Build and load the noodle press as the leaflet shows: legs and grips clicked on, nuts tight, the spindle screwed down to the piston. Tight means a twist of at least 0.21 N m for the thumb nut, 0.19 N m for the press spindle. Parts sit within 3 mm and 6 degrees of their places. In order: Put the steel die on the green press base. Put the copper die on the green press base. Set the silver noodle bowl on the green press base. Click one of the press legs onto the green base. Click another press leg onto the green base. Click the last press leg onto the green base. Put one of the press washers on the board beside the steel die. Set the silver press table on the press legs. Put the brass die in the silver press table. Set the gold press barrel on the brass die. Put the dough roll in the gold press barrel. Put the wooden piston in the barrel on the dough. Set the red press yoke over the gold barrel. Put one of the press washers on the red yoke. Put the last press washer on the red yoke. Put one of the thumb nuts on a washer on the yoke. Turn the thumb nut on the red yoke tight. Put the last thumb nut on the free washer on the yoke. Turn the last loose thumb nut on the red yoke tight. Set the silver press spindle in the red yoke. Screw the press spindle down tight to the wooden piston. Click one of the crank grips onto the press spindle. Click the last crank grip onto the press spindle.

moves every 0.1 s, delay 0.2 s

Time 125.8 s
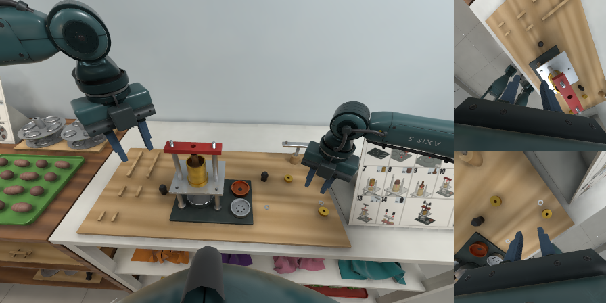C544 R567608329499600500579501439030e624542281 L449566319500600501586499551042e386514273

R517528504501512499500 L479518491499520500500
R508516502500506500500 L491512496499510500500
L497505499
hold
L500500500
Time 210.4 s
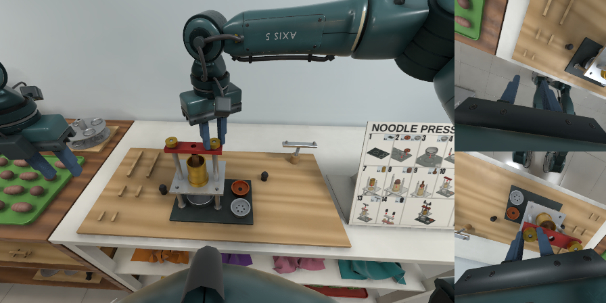C544 R495568333499600501405499470027e566507310 L416574313500600500599500513042e373524252

R500500500500556500500
R500500500500556500500
R500500500500556500500
R500500500500556500500
R500500500500554500500
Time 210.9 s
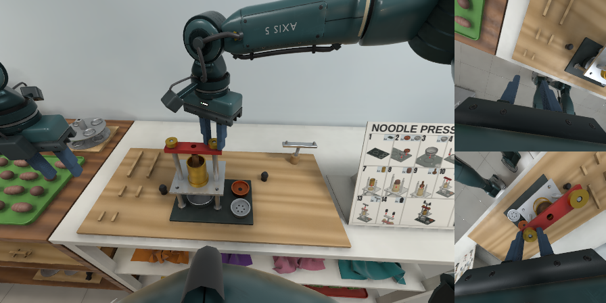C544 R495568333499600501426499567027e565501308 L416574313500600500599500513042e373524252

R500500500500544500500e494487493
R500500500500530500515
R500500500500506500508
R500500500500482500500
R500500500500462500500
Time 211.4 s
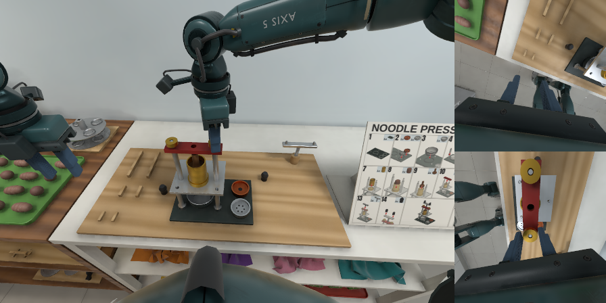C544 R495568333499600501480499598035e563496305 L416574313500600500599500513042e373524252

R500500500500450500500
R500500500500445500500
R500500500500444500500
R500500500500444500500
R500500500500444500500
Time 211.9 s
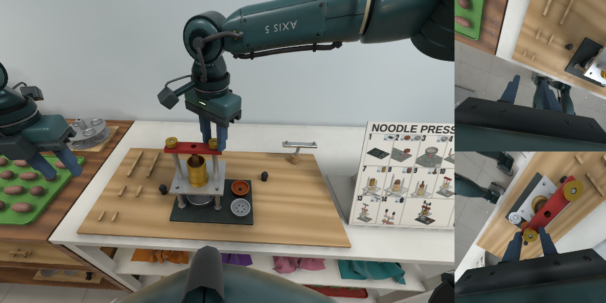C544 R495568332499600501412499547035e565503308 L416574313500600500599500513042e373524252

R500500500500444500500
R500500500500444500500e502508503
R500500500500444500500
R500500500500444500500
R500500500500444500500
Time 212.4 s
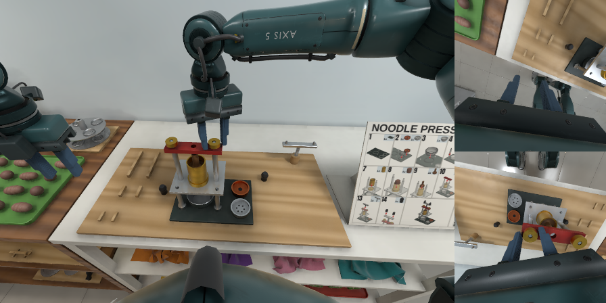C544 R495568332499600500415500447035e567508311 L416574313500600500599500513042e373524252

R500501500500444500500
R500500500500444500500
R500500500500444500500e501506502
R500500500500444500500
R500500500500444500500
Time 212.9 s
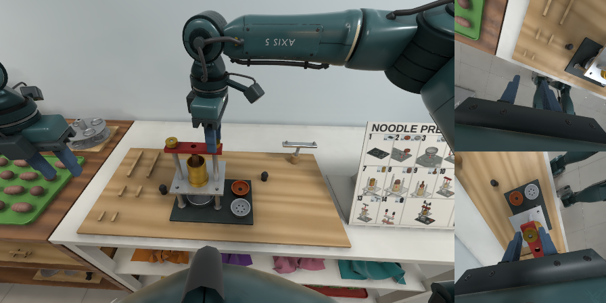C544 R495568332500600501503501400035e567514312 L416574313500600500599500513042e373524252

R500500500500444500500
R500500500500444500500
R500500500500444500500
R500500500500444500500e500504501
R500500500500444500500
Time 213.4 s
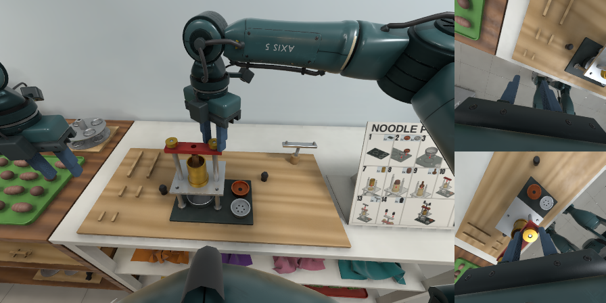C544 R495568332500600501588501452035e568518314 L416574313500600500599500513042e373524252

R500500500500444500500
R500501500500444500500
R500501500500446500500
R500500500500456500500
R500500500500470499485
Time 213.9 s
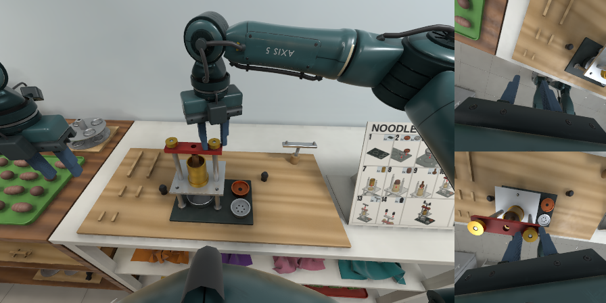C544 R495568332499600501586500551035e568521314 L416574313500600500599500513042e373524252

R500500500500495499500
R500500500500519500500
R500500500500540500500e502492498
R500500500500553500500
R500500500500558500500
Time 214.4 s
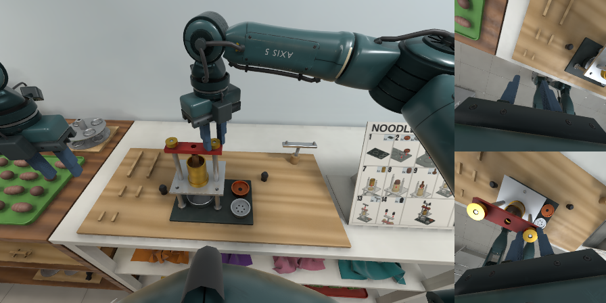C544 R495568332500600501589500546027e568521314 L416574313500600500599500513042e373524252

R500500500500559500490
R500500500500559500500
R500500500500559500500
R500500500500558500500
R500500500500558500500e500490497
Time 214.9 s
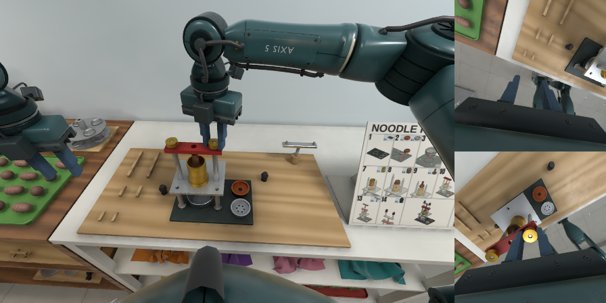C544 R495569332500600501582501443027e567518314 L416574313500600500599500513042e373524252

R500500500500559500500
R500500500500559500500
R500500500500559500500
R500500500500559500500
R500500500500559500500
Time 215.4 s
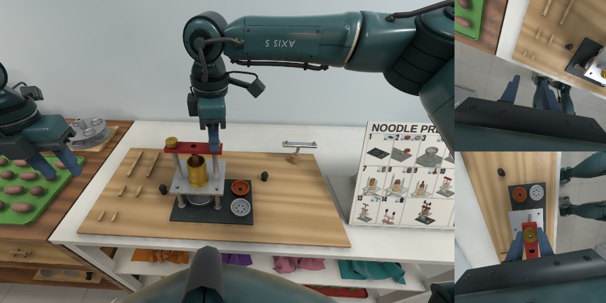C544 R495568333499600501487500401027e567513312 L416574313500600500599500513042e373524252

R500500500500559500500e499488496
R500500500500559500500
R500500500500559500500
R500500500500559500500
R500500500500557500500
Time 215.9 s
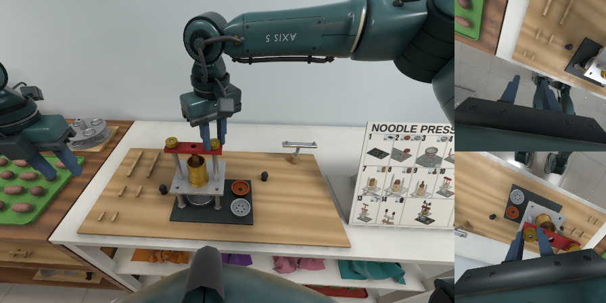C544 R495569333499600501410499456027e567509311 L416574313500600500599500513042e373524252

R500500500500547500500
R500500500500534500500e498490496
R500500500500518500500
hold
R500500500500501500500
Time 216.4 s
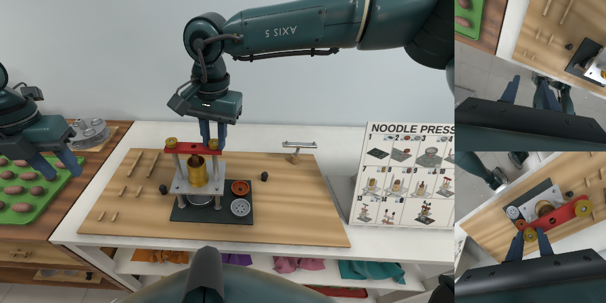C544 R495569333499600501408499538027e566503309 L416574313500600500599500513042e373524252

hold
R500500500500501500500
R500500500500506500500
R500500500500510500500
R500500500500508500500
hold
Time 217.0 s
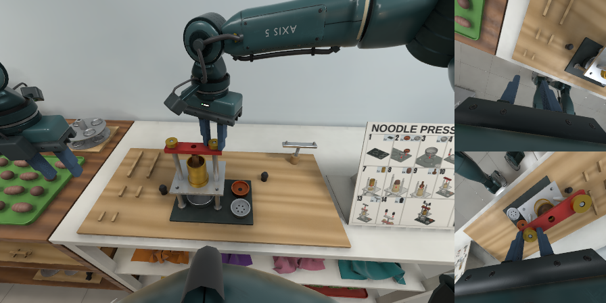C544 R495569333499600501411499546027e565503308 L416574313500600500599500513042e373524252

hold
R500500500500506500500
R500500500500511500500
R500500500500508500500
hold
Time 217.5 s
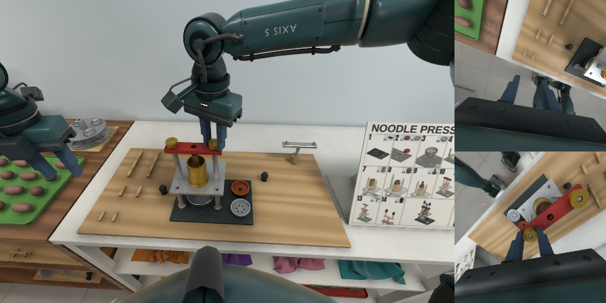C544 R495569333499600501416499555027e565502308 L416574313500600500599500513042e373524252

R500500500500501500500
hold
R500500500500502500500
R500500500500506500500
R500500500500510500500
R500500500500508500500
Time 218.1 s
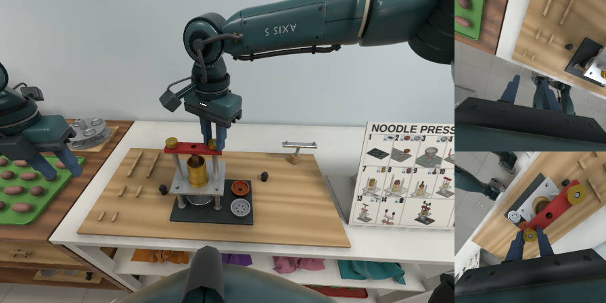C544 R495569333499600501420499560027e565502308 L416574313500600500599500513042e373524252

R500500500500504500500
hold
hold
R500500500500506500500
R500500500500511500500
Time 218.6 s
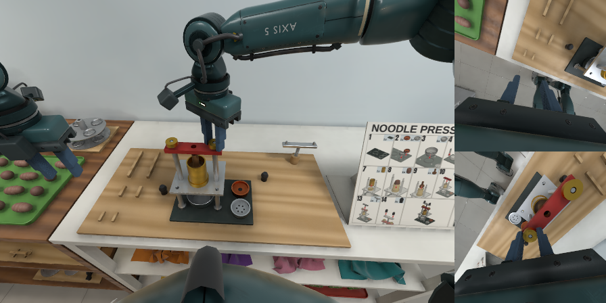C544 R495569333499600501424499565027e565502308 L416574313500600500599500513042e373524252

R500500500500509500500
hold
hold
R500500500500514500500
R500500500500525500500
